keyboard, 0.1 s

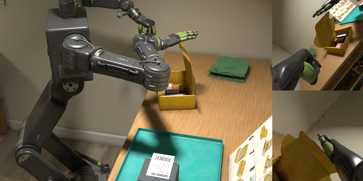R 190 645 1443, 61 76 22, 66 -64 39, 29, tips 55 104 74, 27 143 97, 4 153 102, -18 145 97, -40 123 85. L 58 710 1755, 22 97 -15, -80 26 54, 0, tips 21 -44 81, 18 -48 125, 6 -43 74, -10 -40 67, -22 -38 60. Base. Camera 1732, -1 50 86, 100 2 0

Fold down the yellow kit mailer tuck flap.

R> d2 f3 l2
